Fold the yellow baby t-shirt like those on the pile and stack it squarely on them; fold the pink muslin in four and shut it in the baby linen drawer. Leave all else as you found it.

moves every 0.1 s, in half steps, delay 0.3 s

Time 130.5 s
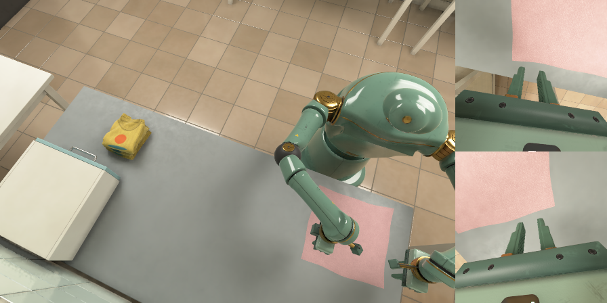C567 R573738267498600494460493408024e550708334 L635739242497600494540507592024e699713271

R499514481 L491512488502500499503
R500516478502500499500 L492516486502500499500
R499518477502500499500 L490518485502500499496
R497522475502500499500 L490522485502500499500
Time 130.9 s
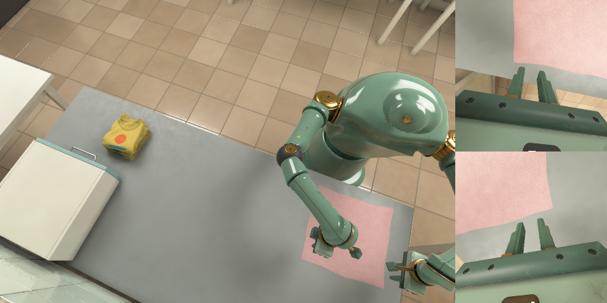C567 R572740264498600495460495408024e552708332 L634741240498600495540506592024e698714271

R497524475502500499503 L490522487502500499500
R497526477502500499500 L490524487502500499500
R501526480502500499495 L491526488504500499500
R500528483502498499500 L494528490
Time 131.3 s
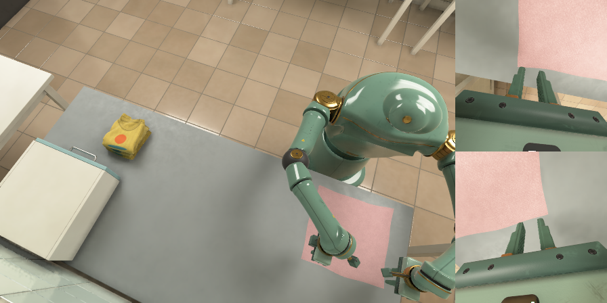C567 R572745259499600497460497408026e557710329 L632746236498600497540504592023e693716271

R499528486502500499500 L494528491502500499500
R500528489502500499500 L496528495502500499500
R501530491502500499500 L497526497
R502530495 L497526499501500497500
